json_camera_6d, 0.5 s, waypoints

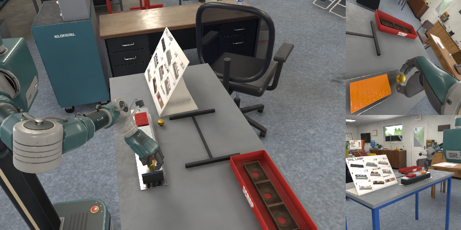R -77 165 984, 5 79 61, 85 29 -44, 38, tips 15 20 124, 24 73 125, 6 73 125, -10 42 59, -22 40 53. Base. Camera 828, -5 -78 -62
{"arm": {"position": [-0.077, 0.165, 0.984], "rotation": [0.525, -0.544, 0.655, 0.850, 0.290, -0.440], "gripper": 0.038, "thumb": [0.015, 0.020, 0.124], "index": [0.024, 0.073, 0.125], "middle": [0.006, 0.073, 0.125], "ring": [-0.010, 0.042, 0.059], "little": [-0.022, 0.040, 0.053]}, "base": [0.000, 0.000, 0.000]}

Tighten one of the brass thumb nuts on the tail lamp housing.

{"arm": {"position": [-0.079, 0.167, 0.983], "rotation": [-0.434, -0.538, 0.723, 0.900, -0.303, 0.314], "gripper": 0.038, "thumb": [0.015, 0.020, 0.124], "index": [0.024, 0.073, 0.125], "middle": [0.006, 0.074, 0.125], "ring": [-0.010, 0.041, 0.064], "little": [-0.021, 0.039, 0.057]}, "base": [0.000, 0.000, 0.000]}
